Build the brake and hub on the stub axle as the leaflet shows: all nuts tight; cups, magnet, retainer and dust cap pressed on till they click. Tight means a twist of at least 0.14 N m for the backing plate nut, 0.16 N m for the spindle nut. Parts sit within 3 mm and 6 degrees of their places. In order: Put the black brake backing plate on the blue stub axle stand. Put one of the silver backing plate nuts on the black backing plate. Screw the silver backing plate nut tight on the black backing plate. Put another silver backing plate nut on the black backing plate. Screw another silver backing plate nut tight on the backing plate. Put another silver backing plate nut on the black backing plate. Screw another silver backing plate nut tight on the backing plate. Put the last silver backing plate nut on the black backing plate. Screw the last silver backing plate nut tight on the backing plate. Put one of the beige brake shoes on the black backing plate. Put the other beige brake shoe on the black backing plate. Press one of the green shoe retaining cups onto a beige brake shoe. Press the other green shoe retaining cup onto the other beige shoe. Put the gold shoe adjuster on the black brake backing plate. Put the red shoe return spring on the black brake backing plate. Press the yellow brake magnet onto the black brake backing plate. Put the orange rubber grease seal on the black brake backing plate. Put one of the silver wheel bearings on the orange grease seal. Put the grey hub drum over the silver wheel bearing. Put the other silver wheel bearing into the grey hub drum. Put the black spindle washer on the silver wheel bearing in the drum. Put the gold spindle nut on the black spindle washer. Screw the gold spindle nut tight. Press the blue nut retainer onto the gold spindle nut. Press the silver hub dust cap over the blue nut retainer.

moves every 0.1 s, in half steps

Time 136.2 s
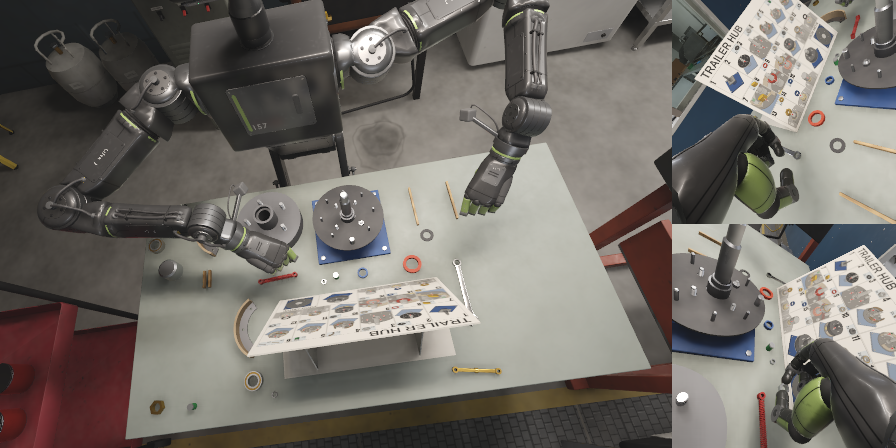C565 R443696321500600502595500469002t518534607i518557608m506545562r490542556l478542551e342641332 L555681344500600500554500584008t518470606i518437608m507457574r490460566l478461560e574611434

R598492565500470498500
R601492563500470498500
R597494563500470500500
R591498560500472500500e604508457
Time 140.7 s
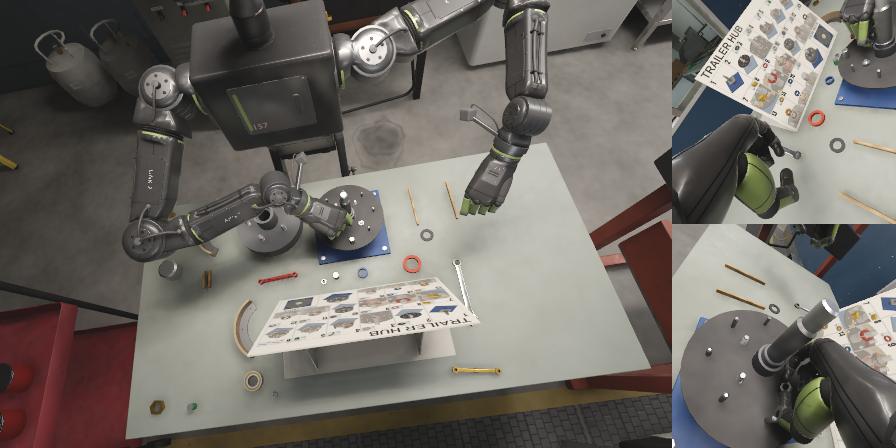C565 R474704342501600503593500463000t513535605i521556607m506545562r490543556l478542551e379660321 L555681344500600500554500584008t518470606i518437608m507457574r490460566l478461560e574611434

R494502497502594500500
R492502497502598500500t510506498e579558526
R490504501500592500500t506504499i499492496e583550529
R490500501500558500500t497503499i500496498
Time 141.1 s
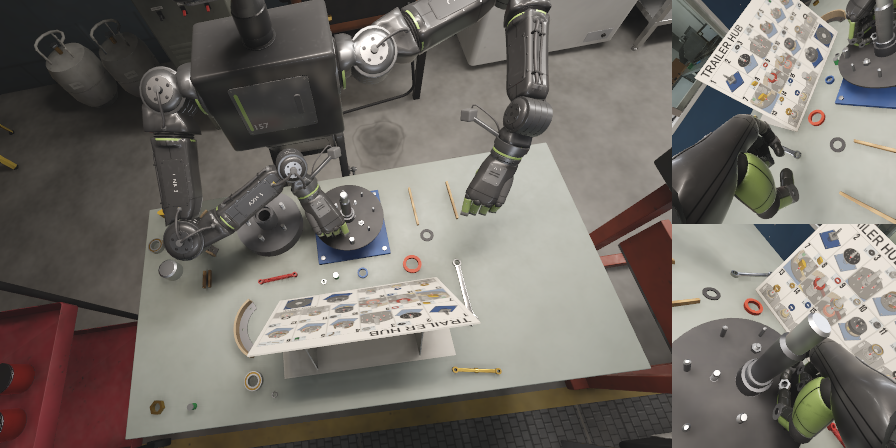C565 R474704342503600502549500413001t517536605i520558609m506545562r490543556l478542551e393672326 L556681344500600500554500584008t518470606i518437608m507457574r490460566l478461560e574611434

R492498501500522502500t494500499i500499499
Rt494498499i502501499
Rt496495500i500504499
Rt502496501i500506499m500499505r500500503l500498504
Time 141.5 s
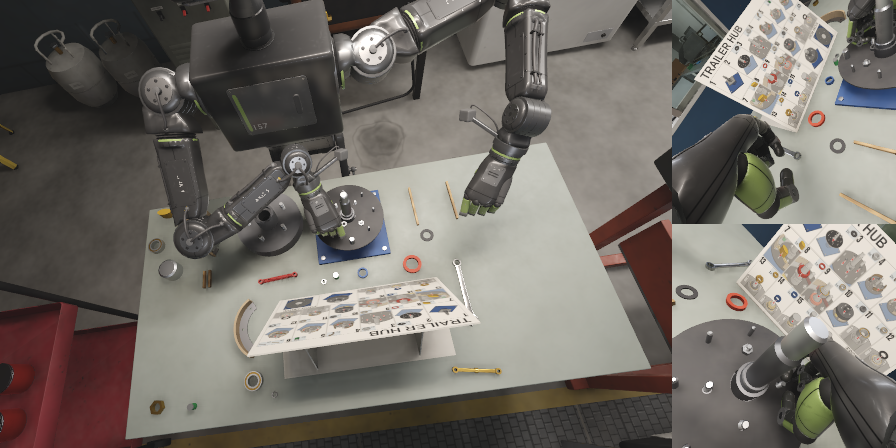C565 R473703342503600501541500409003t510534604i521560608m506545562r490543556l478542551e396673328 L555681344500600500554500584008t518470606i518437608m507457574r490460566l478461560e574611434

Rt505497502i498506499m500499507r500499504l500499503
Rt506498502i498503500m500497508r500498507l501498505
R498498502t504498501i498500500m500500507r500499504
R500498500498478498500r500501503l500500502
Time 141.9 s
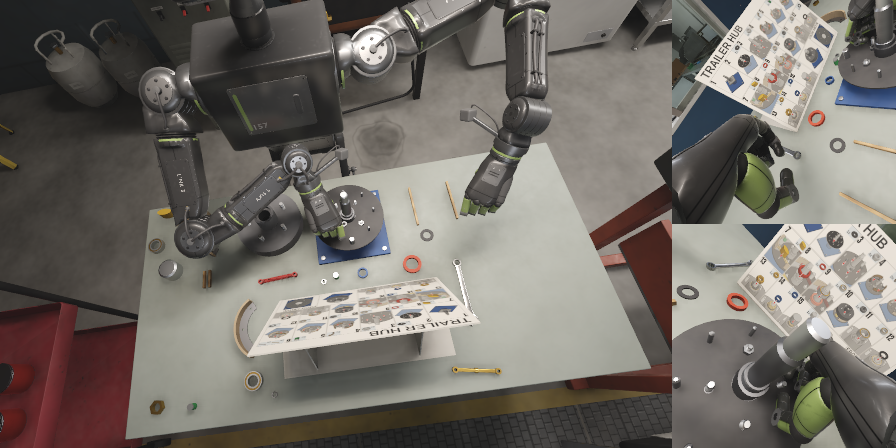C565 R473703342502600501541500409007t516531606i519565607m506542571r490541562l478539556e396673328 L555681344500600500554500584008t518470606i518437608m507457574r490460566l478461560e574611434

R504500499498436500500t501499500r500500502l500500502
R504500497498406500500m500500501r500500502
R500498498498398498500e421432470
R498498500498398498500r500499501l501500502
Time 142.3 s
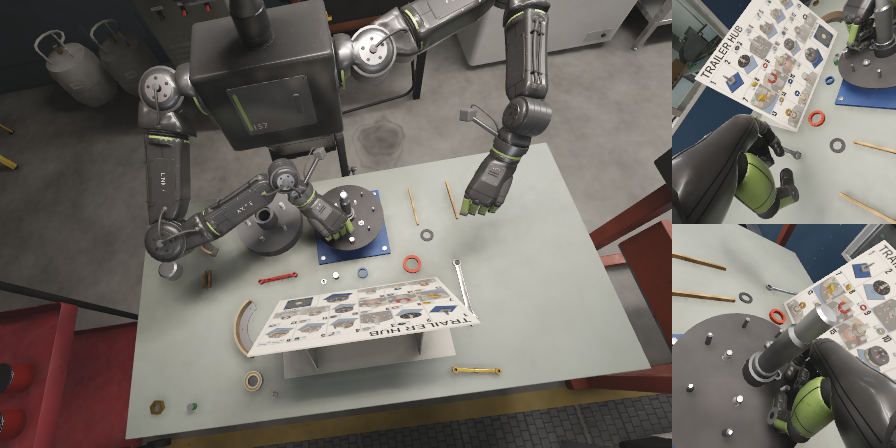C565 R475704342501600502585500447007t521531606i518564607m506543574r490541564l478539558e383663322 L555681344500600500554500584008t518470606i518437608m507457574r490460566l478461560e574611434

R493500495498398500500r500499501
R489500493500420498500t495499501i500498500r500499501
R492498497502460496500t500510496i501490496m500500498r500500499l500500499
R498500502500508498500t502521489i503481489m500500497r500500497l500500497e499518506
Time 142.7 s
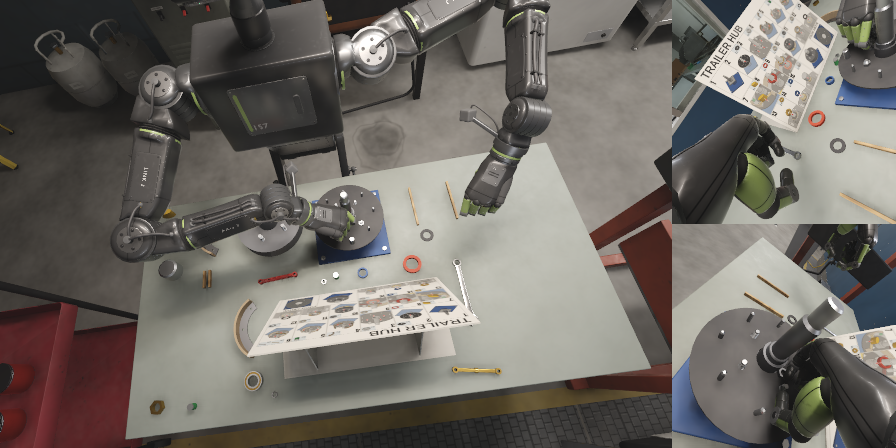C565 R474704341500600503600500498002t518534605i518561606m506543573r490540565l479539559e377651318 L555681343500600500554500584008t518470606i518437608m507457574r490460566l478461560e574611434

R499500504500560500500t503525484i505478485m500500497e511562522
R499498504502592500500t502517490i503483490m500500497r500500497l501501497
R499498504502602498500t502514493i501486493m500500497r500500497
R500500502502606498500t504509495i502489494m500500497l501501498e577568528
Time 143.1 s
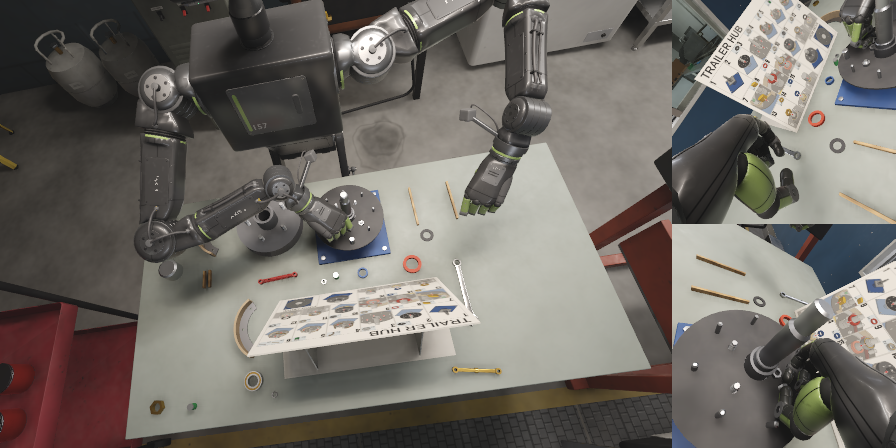C565 R474703341501600502584500445000t516539604i520558606m507543569r490540561l479540555e382665323 L555681344500600500554500584008t518470606i518437608m507457574r490460566l478461560e574611434

R500502502502606498500t503505497i500493496m500500497r500500497l500500498
R502502502502582500500t502503498i498497498m500500499r500500499l500500499
Rt500501500i498500500m500500502r500500501l500500501
R500502502498486500500t500499501i500503500
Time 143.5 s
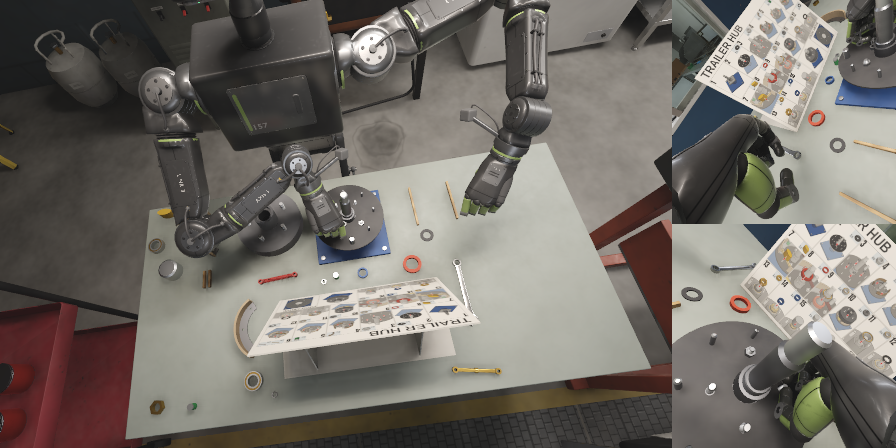C565 R474703342503600502543500410000t516538604i519557606m507543568r490540560l479540554e396675328 L555681344500600500554500584008t518470606i518437608m507457574r490460566l478461560e574611434

R498500500498440500500t500497501i500505500e447462473
R496500498498412500500
R496498498498400500500
R498496500498398500500t500499500i500501501
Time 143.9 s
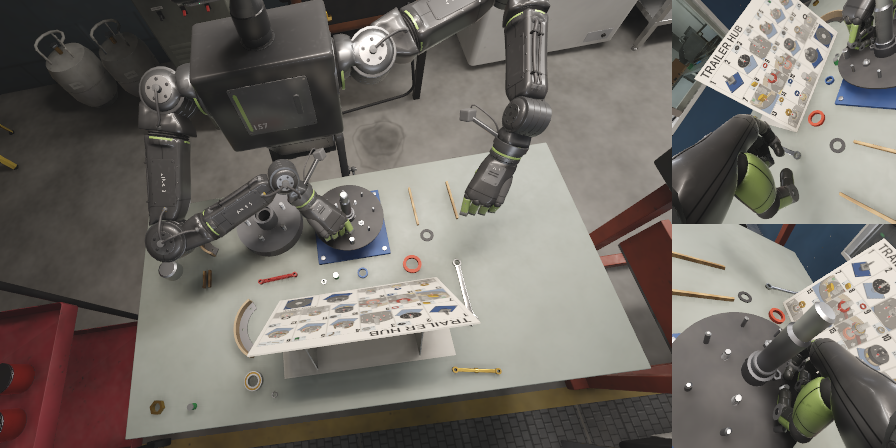C565 R474704342501600502585501447001t516537604i519562606m507543569r490540561l479540555e382665322 L555681344500600500554500584008t518470606i518437608m507457574r490460566l478461560e574611434

R498498502498398498500t499497502r500500501l500500501e457420472
R498496502501422496500t502500501i499500501m500500505r500500505l500499504
R499496504501460496500t503506498i500495498m500500503r500500503l500499503
R499496508500508498500t503513494i501490495m500500499r500501499l501500499e501520508
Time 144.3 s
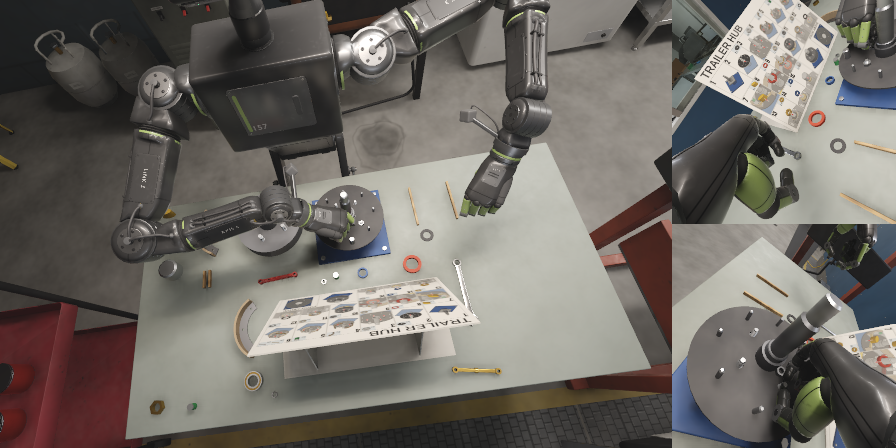C565 R474704341500600503600500499001t517536605i519561606m507543573r490540564l478539558e376652318 L555681343500600500554500584008t518470606i518437608m507457574r490460566l478461560e574611434

R499498508502560500500t502514493i502488494r500500497
R499498504502594500500t501510495i501493497m500500497r500500497
R500498502502604500500t502507497i501495498m500500497r500500497l500500498
R500498500502606498500t503505498i501496499m500500497l500500498
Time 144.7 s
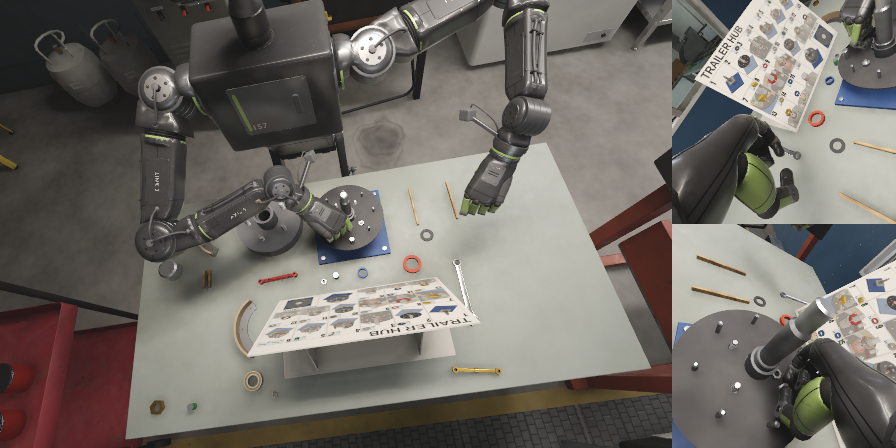C565 R474704341501600503584501445000t516539605i519558606m507543569r490540561l479540555e382666323 L555681344500600500554500584008t518470606i518437608m507457574r490460566l478461560e574611434

R500500500502606498500t503504498i500497499m500500497r500500497l500501498e594562534
R500500502500582500500t501502499i500499499m500500499r500500499l500500499
R502498502498540502500t500501500i500501500m500500502r500500501l500500501
R500498500498488502500t500498500i500502500m500500502
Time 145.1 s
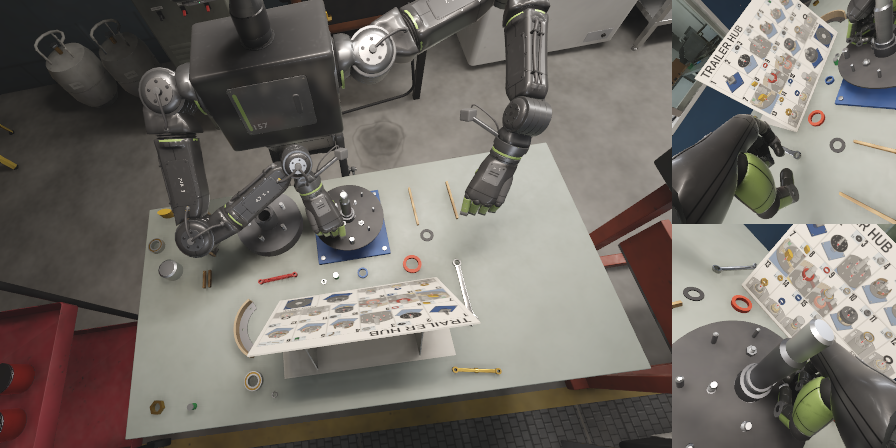C565 R474704342503600502543500410000t516539605i519558606m507543567r490540559l478540554e396675329 L555681344500600500554500584008t518470606i518437608m507457574r490460566l478461560e574611434

R498498498498440500500t499496501i499504500
R497498496498412500500i500502500r500500501e419446467
R496498498498400500500i500501500
R496498499498398498500t500499499
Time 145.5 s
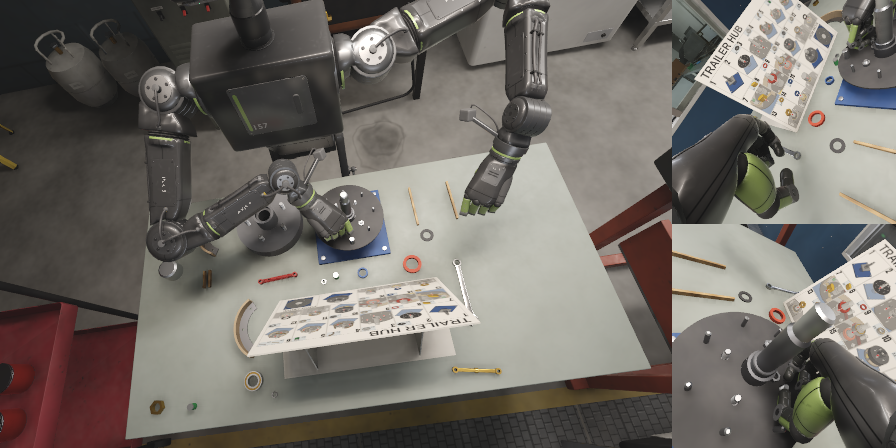C565 R474704342500600502585501447001t516536605i519561606m507543568r490540561l478540555e382665323 L555681344500600500554500584008t518470606i518437608m507457574r490460566l478461560e574611434

R496498501498400498500t500497501m500500501
R498494500498424498500t501497501i500501501m500500502r500500502l500500501
R500494500500464498500t501497501m500500503l501499502e496462485
R499496504502490498500i500502501r500500502
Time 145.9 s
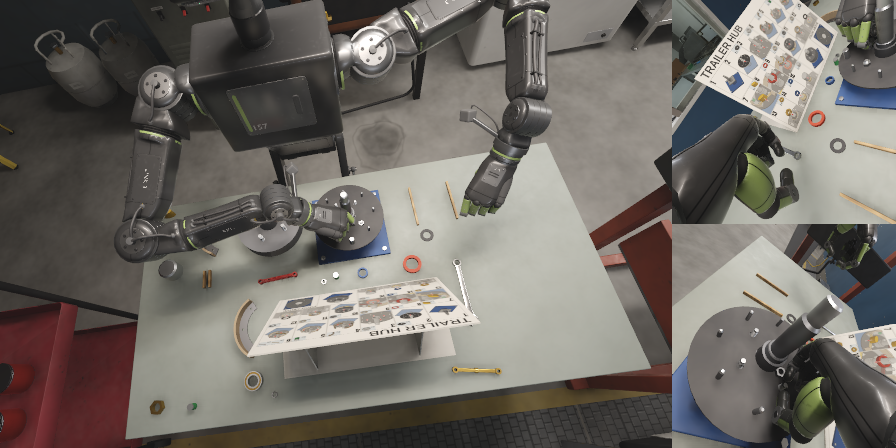C565 R474704341500600502600500498004t516533606i518561606m507543570r490540562l479540556e376653318 L555681343500600500554500584008t518470606i518437608m507457574r490460566l478461560e574611434

R499498506i499502501l500500501
Rl500500501
hold
Ri499503501
